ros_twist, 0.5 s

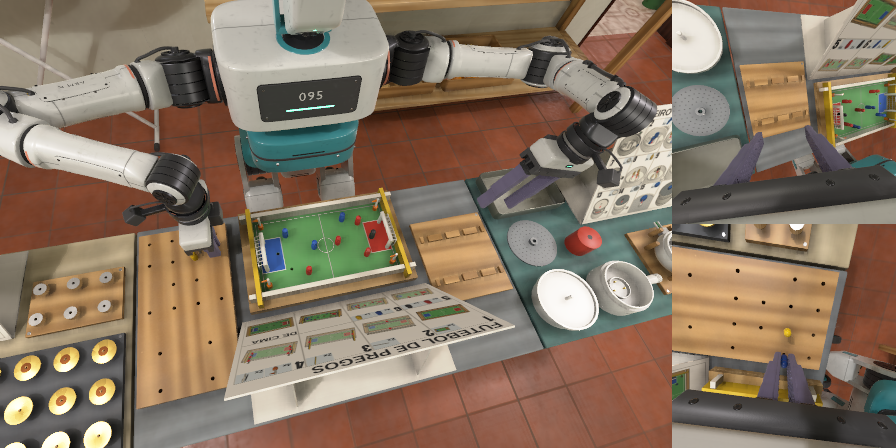R 334 -248 36, 0 0 -100, -100 1 0, 12. L 390 363 139, 0 -34 -94, 0 -94 34, 76. Base. Camera 672 -116 747, -43 18 -89, 23 97 8

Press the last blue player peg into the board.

right_twist: {linear: {x: 0.032, y: 0.071, z: 0.116}, angular: {x: 0.00, y: 0.00, z: 0.00}}
right_gripper: {position: 0.000}
left_twist: {linear: {x: 0.000, y: 0.000, z: 0.000}, angular: {x: 0.00, y: 0.00, z: 0.00}}
left_gripper: {position: 0.076}
cmd_vel: {linear: {x: 0.000, y: 0.000}, angular: {z: 0.000}}
